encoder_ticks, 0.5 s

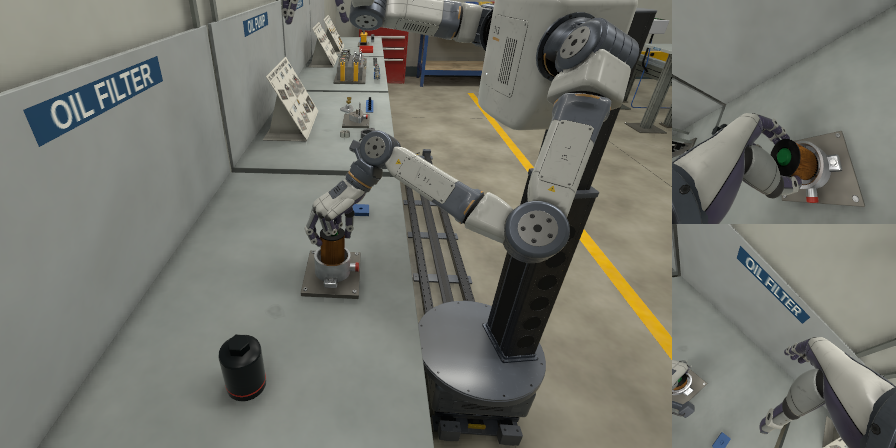R joints 97 9 -54 88 56 -115 62, 557 6 534, 0 0 -100, 100 0 0, 96, tips 15 -12 123, 21 106 124, 4 106 125, -13 107 122, -28 104 102. L joints 26 34 -38 110 14 -85 53, 547 206 114, -1 1 -100, -98 -21 1, 53, tips 15 -10 125, 24 -79 125, 6 -78 126, -10 -43 56, -22 -42 51. Torso joints 784. Base. Camera 599 944 618, -7 -84 -54, -100 9 -1
3149,2147,1430,3050,2680,738,2751,96,15,-12,123,21,106,124,4,106,125,-13,107,122,-28,104,102,2348,2436,1611,3297,2207,1075,2654,53,15,-10,125,24,-79,125,6,-78,126,-10,-43,56,-22,-42,51,784,0,0,2048

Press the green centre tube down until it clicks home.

3150,2147,1430,3048,2680,738,2750,96,15,-12,123,21,106,124,4,106,125,-13,107,122,-28,104,102,2414,2432,1626,3279,2255,1044,2628,72,15,-3,125,24,-91,125,6,-90,126,-10,-41,62,-21,-39,58,783,0,0,2048
